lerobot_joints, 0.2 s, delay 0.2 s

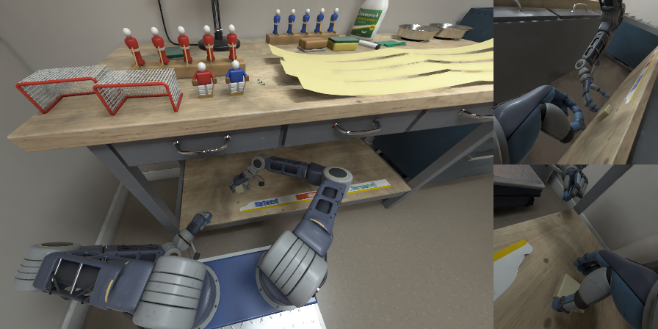R joints 55 98 77 107 -75 52 -48, 636 -70 296, -1 -1 -100, 0 100 -1, 66, tips 12 0 104, 18 79 106, 3 79 105, -11 79 102. L joints 73 91 23 133 -101 -56 -34, 499 92 313, 57 -60 -56, -38 41 -83, 0, tips 14 -34 90, 16 -42 91, 6 -38 53, -8 -36 47. Torso joints 68. Head -10 48. Camera 139 -14 1057, 66 -12 -75, -18 -98 0
{"right_j1.pos": 54.9, "right_j2.pos": 97.8, "right_j3.pos": 76.7, "right_j4.pos": 106.6, "right_j5.pos": -74.6, "right_j6.pos": 52.0, "right_j7.pos": -47.7, "right_grip.pos": 82, "right_thumb_x.pos": 12.1, "right_thumb_y.pos": 0.2, "right_thumb_z.pos": 104.4, "right_index_x.pos": 17.8, "right_index_y.pos": 79.0, "right_index_z.pos": 105.6, "right_middle_x.pos": 3.1, "right_middle_y.pos": 79.1, "right_middle_z.pos": 105.2, "right_ring_x.pos": -10.8, "right_ring_y.pos": 78.8, "right_ring_z.pos": 102.1, "left_j1.pos": 72.8, "left_j2.pos": 91.4, "left_j3.pos": 23.3, "left_j4.pos": 132.8, "left_j5.pos": -100.6, "left_j6.pos": -55.9, "left_j7.pos": -34.1, "left_grip.pos": 0, "left_thumb_x.pos": 14.3, "left_thumb_y.pos": -34.2, "left_thumb_z.pos": 90.3, "left_index_x.pos": 16.2, "left_index_y.pos": -41.6, "left_index_z.pos": 91.1, "left_middle_x.pos": 5.6, "left_middle_y.pos": -37.7, "left_middle_z.pos": 52.8, "left_ring_x.pos": -8.2, "left_ring_y.pos": -36.3, "left_ring_z.pos": 47.1, "t1.pos": 67.6, "pan.pos": -10.3, "tilt.pos": 48.1}

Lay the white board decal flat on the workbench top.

{"right_j1.pos": 55.2, "right_j2.pos": 97.9, "right_j3.pos": 76.8, "right_j4.pos": 107.1, "right_j5.pos": -74.8, "right_j6.pos": 52.2, "right_j7.pos": -47.5, "right_grip.pos": 82, "right_thumb_x.pos": 11.5, "right_thumb_y.pos": -0.6, "right_thumb_z.pos": 104.6, "right_index_x.pos": 17.8, "right_index_y.pos": 79.2, "right_index_z.pos": 105.4, "right_middle_x.pos": 3.3, "right_middle_y.pos": 79.4, "right_middle_z.pos": 104.9, "right_ring_x.pos": -10.8, "right_ring_y.pos": 78.6, "right_ring_z.pos": 102.1, "left_j1.pos": 73.1, "left_j2.pos": 91.5, "left_j3.pos": 23.6, "left_j4.pos": 132.9, "left_j5.pos": -100.7, "left_j6.pos": -55.5, "left_j7.pos": -34.0, "left_grip.pos": 0, "left_thumb_x.pos": 18.0, "left_thumb_y.pos": -52.9, "left_thumb_z.pos": 76.7, "left_index_x.pos": 20.4, "left_index_y.pos": -24.9, "left_index_z.pos": 77.0, "left_middle_x.pos": 5.6, "left_middle_y.pos": -37.7, "left_middle_z.pos": 52.7, "left_ring_x.pos": -8.2, "left_ring_y.pos": -35.6, "left_ring_z.pos": 46.9, "t1.pos": 67.3, "pan.pos": -10.3, "tilt.pos": 48.1}
